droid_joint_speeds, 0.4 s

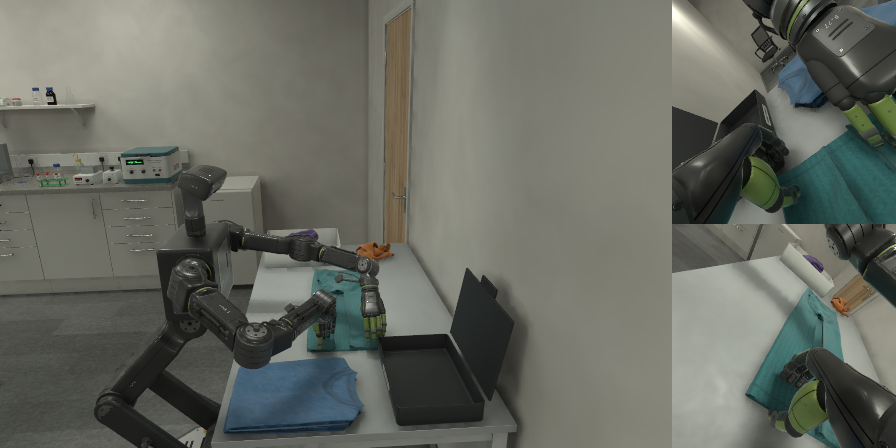R joints 71 49 -82 107 99 -56 -39, 409 -96 32, 0 2 -100, 1 100 2, 44, tips 15 17 124, 21 76 125, 4 76 125, -12 77 122, -27 79 109. L joints 79 1 -79 44 107 -62 -58, 572 -97 52, 4 -8 -100, 1 100 -8, 44, tips 15 -17 125, 21 -76 126, 4 -76 126, -11 -67 119, -28 -78 109. Torso joints 348. Base. Camera 425 -1433 852, 3 95 -30, 100 -4 -2

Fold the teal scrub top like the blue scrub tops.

[-0.01, -0.01, 0.00, -0.02, 0.01, 0.00, -0.02, 0.54, 0.000, 0.000, 0.000, 0.000, 0.000, 0.000, 0.000, 0.000, 0.000, 0.000, 0.000, 0.000, 0.000, 0.000, 0.000, 0.00, 0.00, 0.00, 0.00, 0.00, 0.00, 0.00, 0.54, 0.000, 0.000, 0.000, 0.000, 0.000, 0.000, 0.000, 0.000, 0.000, -0.003, -0.015, 0.002, 0.000, 0.000, 0.000, 0.000, 0.000, 0.000, 0.000]
